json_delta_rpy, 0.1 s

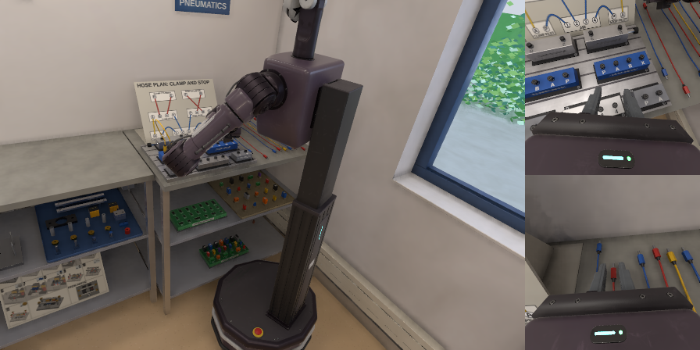R 647 -408 886, 77 -28 -57, -34 -94 0, 22. L 388 -34 971, 53 -39 -75, -63 -77 -4, 40. Base. Camera -458 1032 1612, 43 -75 -51, -82 -56 14

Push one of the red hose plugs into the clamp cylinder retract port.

{"right": {"position": {"x": 1.6, "y": -0.3, "z": -3.6}}, "left": {"position": {"x": 6.2, "y": -22.5, "z": 1.0}, "rotation": {"roll": 1.0, "pitch": 0.2, "yaw": -2.2}}}
